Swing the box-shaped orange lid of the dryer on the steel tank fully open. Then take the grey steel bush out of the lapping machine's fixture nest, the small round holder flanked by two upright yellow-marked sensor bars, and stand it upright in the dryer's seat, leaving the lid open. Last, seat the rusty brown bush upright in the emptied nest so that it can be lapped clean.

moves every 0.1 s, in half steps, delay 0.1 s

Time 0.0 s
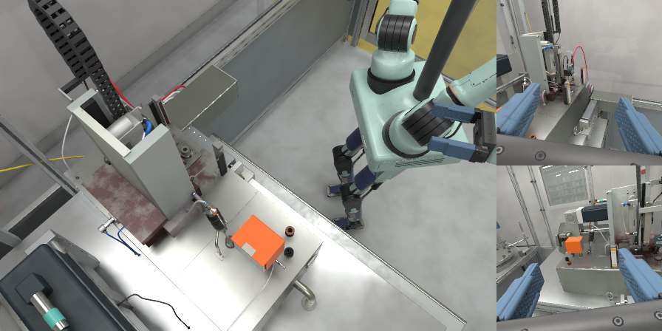C562 R543656456459507409409500541094e624676552 L583656355406507534535524591094e659652406

hold
L498500498
L493502495502498500500
L484504488504496497500e499498492
L471510480507492495500e496496486
L456514470509490493500e495494476
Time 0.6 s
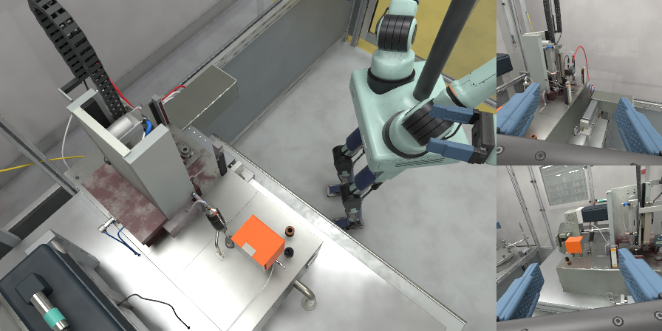C562 R543656456459507409409500541094e624676552 L581657353406507532533522592094e659652405

L440522460513486490500e492492469
L427526451516482488500e489490463
L416534447520478487500e484488460
L405542442522474485500e484488456
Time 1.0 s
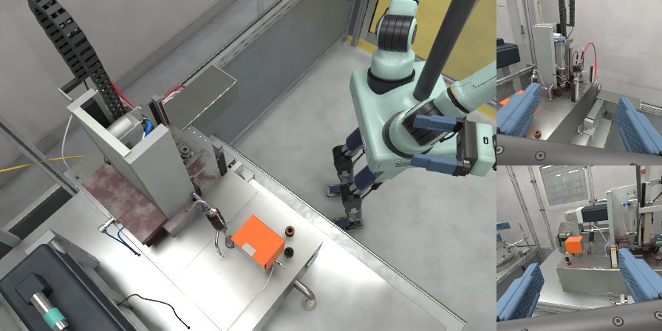C562 R543656456459507409409500541094e624676552 L573660347404510527528514595094e658651402

L395550442524470483500e475486451
L387558441523468479500e472486445
L383566443525464478500e468486444
L382574447525462476500e465488438
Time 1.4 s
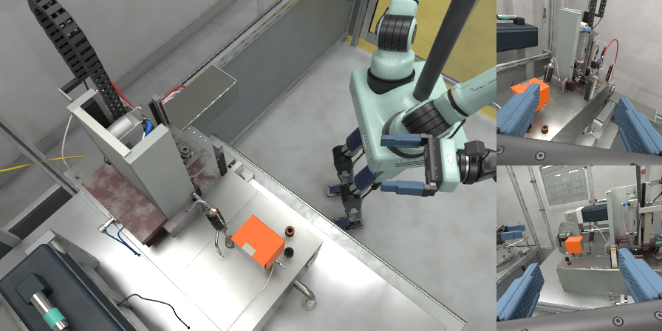C562 R543656456459507409409500541094e624676552 L557667338402517514514500599094e655649394

L382580451525460474500e460486441
L387586459523458475500e452486442
L393590468521456475500e448488443
L402592477517454476500e446488447
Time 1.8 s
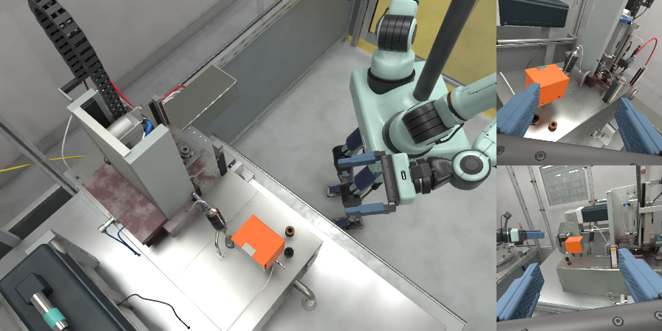C562 R543656456459507409409500541094e624676552 L539679331404529497493486599094e649646384

L411592486513454474500e443490449
L425588494509454475500e439490456
L436584501507456477500
L446576507503456479500
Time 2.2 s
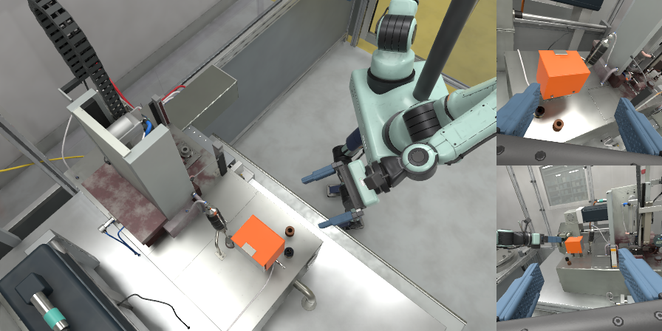C562 R543656456459507409409500541094e624676552 L525694328412542477467482593094e640645376

L457568512498458482500
L468560516494460485500e437496470
L476550519492462487500e442498472
L487540522488466489500e444498477
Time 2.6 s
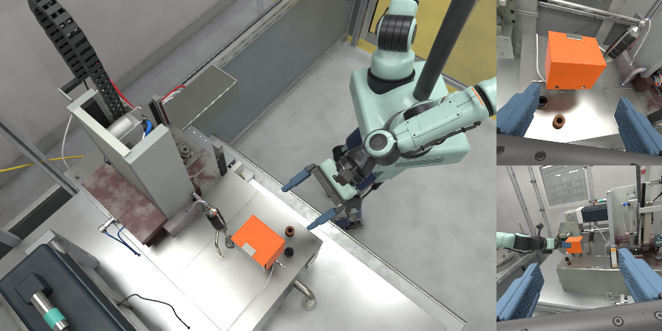C562 R543656456459507409409500541094e624676552 L517705331425550457444487582094e628643370

L493530523487468492500e446498487
L497522523487472494500e451498493
L499516522487476496500e455498494
L503510520488480498500
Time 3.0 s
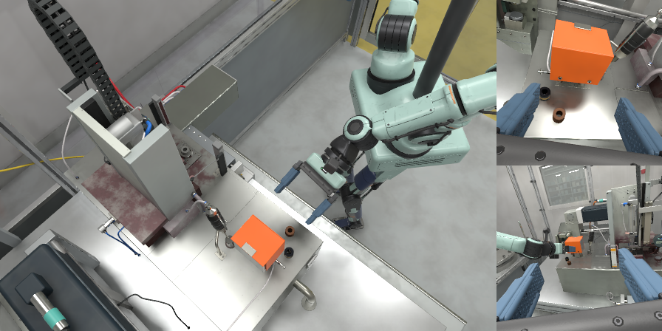C562 R543656456459507409409500541094e624676552 L516709334434550444433494574094e621643369

L504506518488484500500
L502502514490486499500
L502502512492490499500
hold
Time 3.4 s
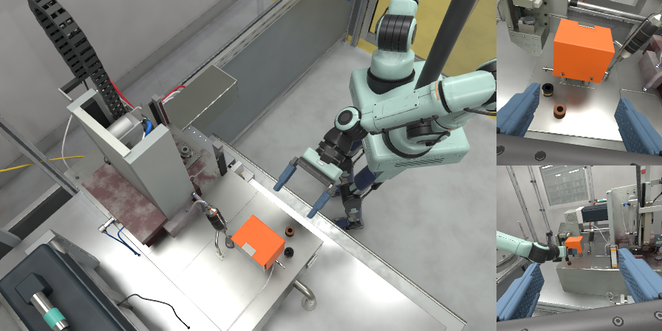C562 R543656456459507409409500541094e624676552 L517710337440547435426499567094e616643368

L503500504
hold
hold
hold
L493512491500498500460
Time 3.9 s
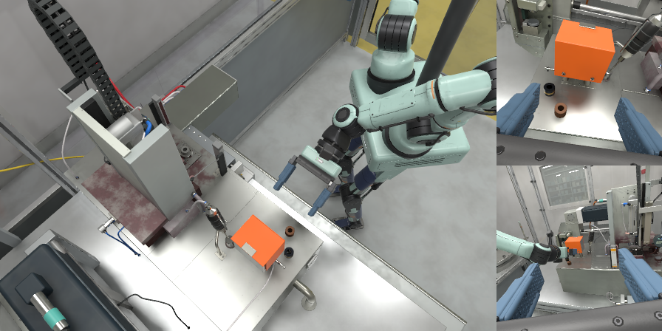C562 R543656456459507409409500541094e624676552 L517710337441546433425500566094e614643368

L483526482500494500460
L467550466500490500460
L455568454500486500460
L450582444500488500460
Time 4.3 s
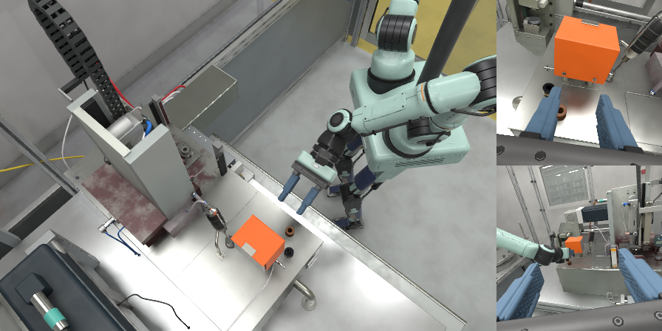C562 R544656456459507409409500541094e624676552 L514714334443546431423500564030e609643368

L450586442500490500484
L454576444
L459562449
L466540454
